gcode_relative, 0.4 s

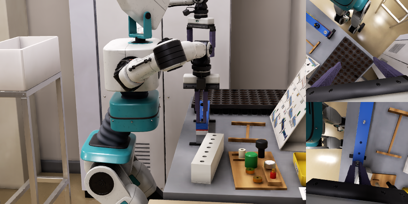R 306 -205 105, 0 0 -100, 100 -7 0, 12. L 322 356 261, 0 0 -100, -70 71 0, 128. Base. Camera 252 -1898 615, -7 96 -25, 100 7 -3

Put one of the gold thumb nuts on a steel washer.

T1 G91 G1 X2.7 Y-5.2 Z34.3
